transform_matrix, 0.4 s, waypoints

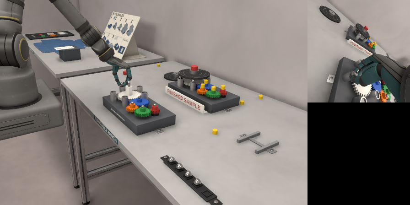R 448 51 91, 0 -1 -100, 88 -47 0, 11, tips 13 26 105, 19 51 106, 4 48 105. Base. Camera 15 -911 457, 47 79 -40, 86 -52 0
matrix: 0.468 0.884 0.000 0.448 0.884 -0.468 -0.005 0.051 -0.004 0.003 -1.000 0.091; gripper: 0.011; thumb: 0.013 0.026 0.105; index: 0.019 0.051 0.106; middle: 0.004 0.048 0.105
base: 0.000 0.000 0.000

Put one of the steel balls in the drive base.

matrix: 0.475 0.880 0.000 0.448 0.880 -0.475 0.001 0.050 0.001 0.000 -1.000 0.088; gripper: 0.000; thumb: 0.014 0.036 0.102; index: 0.018 0.042 0.103; middle: 0.003 0.045 0.104
